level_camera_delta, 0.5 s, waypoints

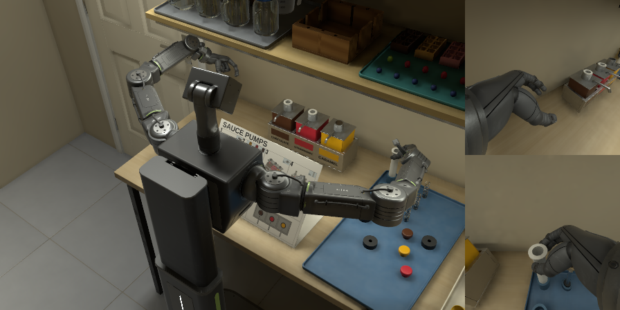R 502 1251 1380, -43 71 56, 80 0 61, 22, tips 13 21 104, 20 55 105, 5 56 105, -8 34 55, -18 33 50. L -81 1148 1777, 39 77 -51, -80 0 -60, 49, tips 13 -8 104, 20 -70 106, 5 -70 106, -8 -34 55, -18 -33 50. Base. Camera 1391, -4 66 75, 100 6 0

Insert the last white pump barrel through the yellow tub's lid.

R500500500500500500482t501513497i499492498m500494498r500500498l500500498 L500500500500500500499t500501500i500500500m500500500l500500500 B500500500
